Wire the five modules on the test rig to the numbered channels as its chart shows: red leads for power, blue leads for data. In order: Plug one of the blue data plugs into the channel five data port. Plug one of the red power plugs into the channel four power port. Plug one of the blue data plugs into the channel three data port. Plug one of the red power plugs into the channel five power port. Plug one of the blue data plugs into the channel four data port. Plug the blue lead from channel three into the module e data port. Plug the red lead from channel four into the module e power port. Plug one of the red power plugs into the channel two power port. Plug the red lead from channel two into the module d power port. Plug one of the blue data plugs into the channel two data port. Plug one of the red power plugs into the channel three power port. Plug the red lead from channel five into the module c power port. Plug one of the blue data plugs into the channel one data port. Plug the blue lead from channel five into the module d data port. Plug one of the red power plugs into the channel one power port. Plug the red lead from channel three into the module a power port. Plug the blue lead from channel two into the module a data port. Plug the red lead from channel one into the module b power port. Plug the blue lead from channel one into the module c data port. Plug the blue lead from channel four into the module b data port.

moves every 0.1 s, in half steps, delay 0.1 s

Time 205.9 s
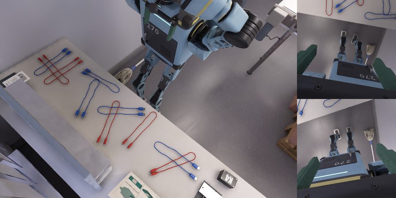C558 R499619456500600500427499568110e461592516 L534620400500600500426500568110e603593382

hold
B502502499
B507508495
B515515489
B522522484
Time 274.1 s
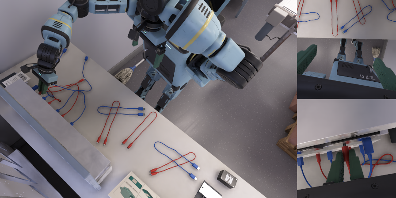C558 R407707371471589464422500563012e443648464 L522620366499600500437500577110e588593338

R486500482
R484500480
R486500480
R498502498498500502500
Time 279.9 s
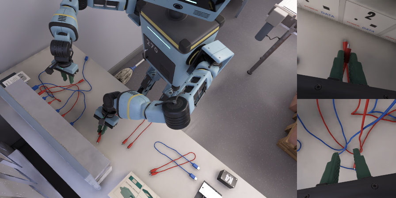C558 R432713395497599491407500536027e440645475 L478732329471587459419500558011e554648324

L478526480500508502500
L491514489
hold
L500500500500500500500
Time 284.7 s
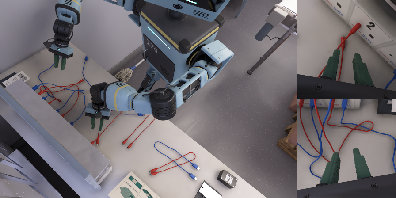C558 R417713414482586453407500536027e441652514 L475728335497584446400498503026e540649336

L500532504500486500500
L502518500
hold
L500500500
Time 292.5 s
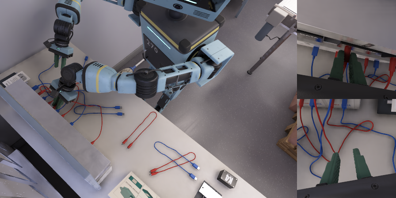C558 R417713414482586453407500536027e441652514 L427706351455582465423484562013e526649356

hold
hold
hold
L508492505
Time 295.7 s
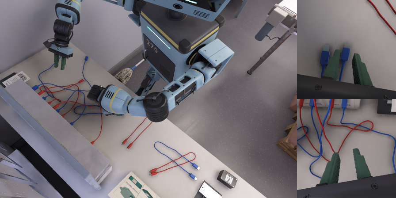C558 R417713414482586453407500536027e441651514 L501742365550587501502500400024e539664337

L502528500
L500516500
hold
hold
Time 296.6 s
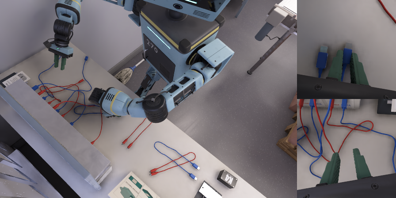C558 R417713414482586453407500536027e441651514 L502746365550587501502500400015e539666338

hold
L498478500500504500500
L498454498500508500500
L494428495500518500500
L491420491500530498500
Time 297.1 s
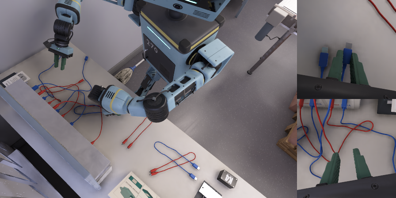C558 R417713414482586453407500536027e441651514 L501737364550587498495500400015e539661337

L480430482500552500500
L469452471500570500500
L461470464500578500500
L459482464500580500500
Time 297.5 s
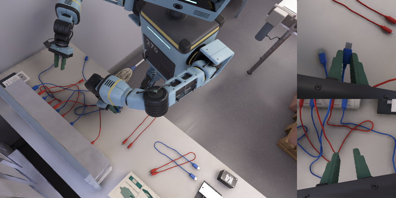C558 R417713414482586453407500536027e441651514 L495725359543587476450501413015e537652340

L459490464500580500500e493472509
L459490464500580502500
L459490464500580502500
L459488464500580502500
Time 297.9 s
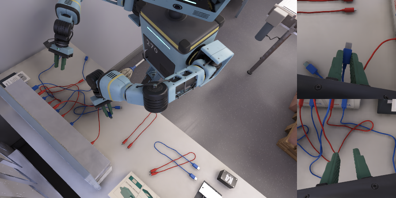C558 R417713414482586453407500536027e441652514 L486723351521587455410500457015e537647340

L461490464500580500500
L461490464500580500500
L459490464500580500500
L459492464502580502500
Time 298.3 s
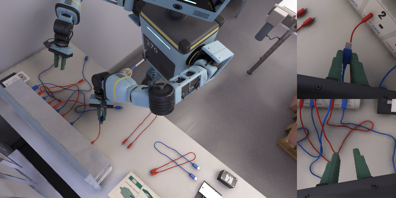C558 R417713414482586453407500536027e441652514 L478721343493587450401500515015e543642335

L459504464502576502500
L459520464500570500500e531506473
L463548464500544500500e509526489
L467566465
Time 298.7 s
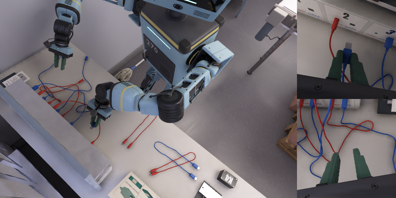C558 R417712414482586453407500536027e441651514 L469725335471587460419500559015e549644329

L473564469500508500500
L479542474500510502500
L487520485
hold
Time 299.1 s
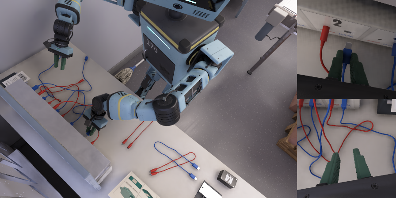C558 R417713414482586453407500536027e441651514 L465735329468587461423500563015e547652329

hold
hold
hold
L500500496
L499498492
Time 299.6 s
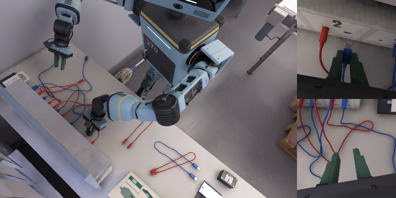C558 R417713414482586453407500536027e441651514 L465735329468586461422500563015e547652330

L497498488
L497500488
L497500490500502500500
L497500490
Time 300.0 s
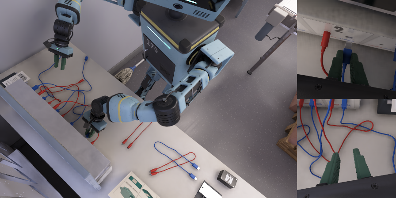C558 R417713414482586453407500536027e441651514 L464735327468587461423500563015e547652329

L495500489
L493500489
L493500491
L493500491
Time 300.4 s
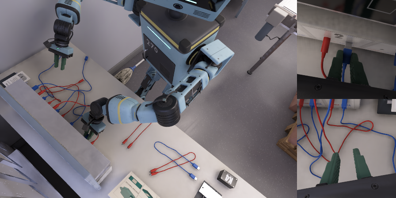C558 R417713414482586453407500536027e441651514 L463735324468587462423500564015e547652329

L493500491
L491500489
L489500487
L489500487
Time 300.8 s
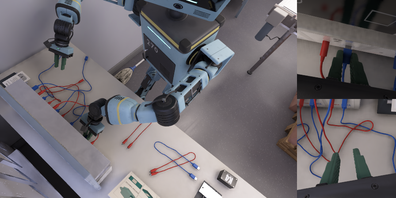C558 R417713414482586453407500536027e441651514 L462734323468587462423500564014e547653330

L487500485
L486500482
L482502478
L484500480
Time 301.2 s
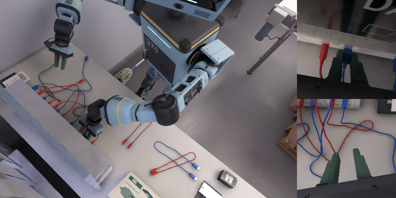C558 R417713414482586453407500536027e441651514 L461734322469587462423500564014e546654330

L498502498500500502500
hold
hold
hold
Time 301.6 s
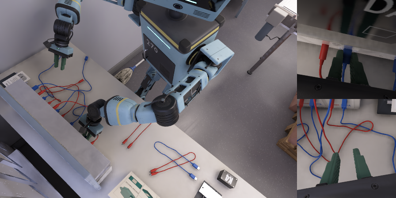C558 R417713414482586453407500536027e441651514 L461735322468587462423499563014e546653330

hold
hold
L498500498498500502500
L500500500498500502512
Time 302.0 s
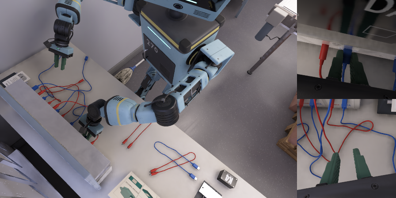C558 R417713414482586453407500536027e441651514 L461735322468587462423499563014e546653330

hold
hold
hold
L502498502
L507488509
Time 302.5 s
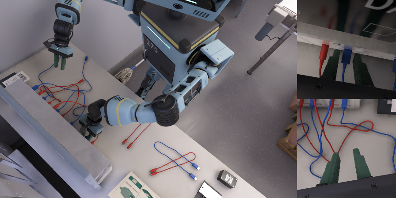C558 R417713414482586453407500536027e441651514 L461734322468586461423499563026e547653330

L516474518
L534462523
L554456525
L579470516
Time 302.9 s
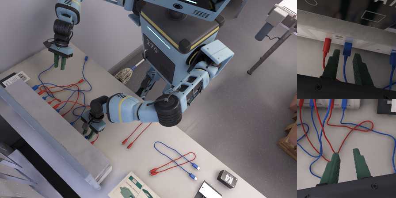C558 R417713414482586453407500536027e441651514 L466728326467586461423499564026e552646326

L598488504
L609500495500498498500
L611502493
L611504493e584488466
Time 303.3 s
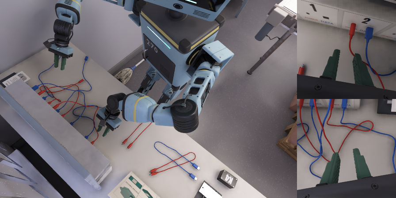C558 R417713414482586453407500536027e441651514 L487725327468586461422499563026e568642317

L607506493e590504467
L595518493e585528470
L577530494500498500500
L543534496
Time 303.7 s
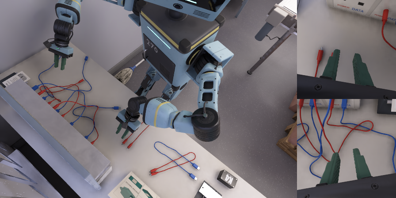C558 R417713414482586453407500536027e441651514 L509728326468586461422499563026e586646311

L514534499
L502524500
hold
hold
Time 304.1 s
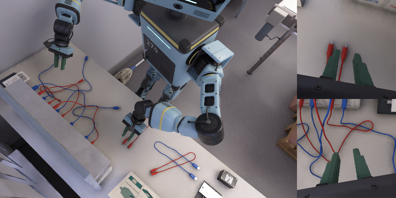C558 R417713414482586453407500536027e441651514 L512734326468586460422500562026e586649311

L500500500
L498502500500500498497
L496516496
L495530491
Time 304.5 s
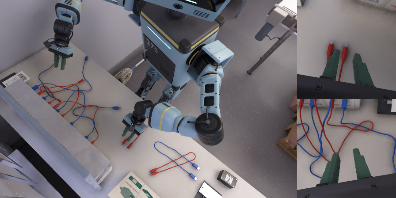C558 R417713414482586453407500536027e441651514 L512734326469586460422500562023e585649311

L495540489
L495542491e494534499
L496538496e500536500
L500528500e504532500
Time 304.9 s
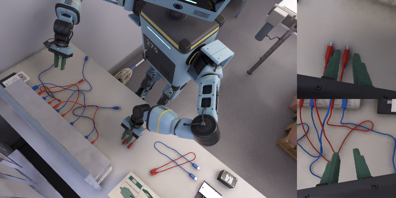C558 R417713414482586453407500536027e441652514 L511743324469586461422500562023e584656311

L500514500
hold
hold
L500498500500500500476
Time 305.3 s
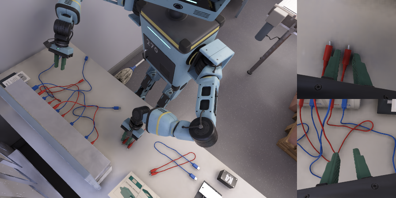C558 R417713414482586453407500536027e441651514 L511746324469586460422500562023e584658311

L500500500
hold
hold
hold
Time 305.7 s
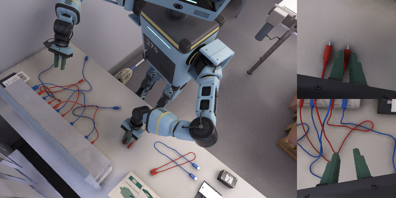C558 R417713414482586453407500536027e441651514 L511745324469586460422500562011e584658311

hold
L500480500
L498458500
L496434502
L489424505
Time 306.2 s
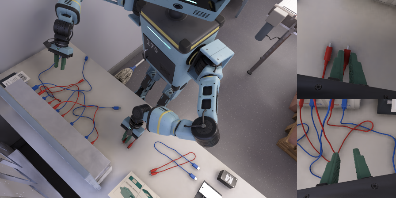C558 R417713414482586453407500536027e441651514 L511737324469586460422500562011e586654311

L460428516
L429442529e434466517
L406462539e409476527
L393476544e400490536
